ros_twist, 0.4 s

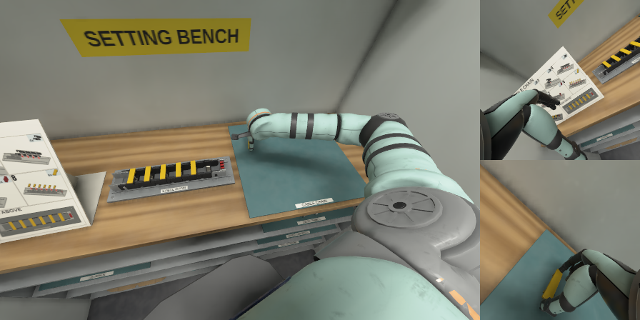R 513 -335 24, 0 0 -100, 88 -47 0, 36, tips 12 6 105, 12 72 105, 6 37 62. L 323 340 265, -1 0 -100, -100 -1 1, 81, tips 13 10 103, 18 -89 104, 3 -90 105. Base. Head -29 47. Camera 107 -38 540, 53 -33 -78, -48 -87 4

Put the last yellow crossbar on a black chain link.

right_twist: {linear: {x: -0.001, y: -0.001, z: 0.014}, angular: {x: 0.00, y: 0.00, z: 0.00}}
right_gripper: {position: 0.020}
right_thumb: {thumb_x: 0.001, thumb_y: 0.031, thumb_z: -0.005}
right_index: {index_x: 0.004, index_y: -0.030, index_z: -0.005}
right_middle: {middle_x: 0.000, middle_y: 0.000, middle_z: -0.012}
left_twist: {linear: {x: 0.000, y: 0.000, z: 0.000}, angular: {x: 0.00, y: 0.00, z: 0.00}}
left_gripper: {position: 0.081}
left_thumb: {thumb_x: 0.000, thumb_y: 0.000, thumb_z: 0.000}
left_index: {index_x: 0.000, index_y: 0.000, index_z: 0.000}
left_middle: {middle_x: 0.000, middle_y: 0.000, middle_z: 0.000}
cmd_vel: {linear: {x: 0.000, y: 0.000}, angular: {z: 0.000}}
head: {pan: 0.00, tilt: 0.00}
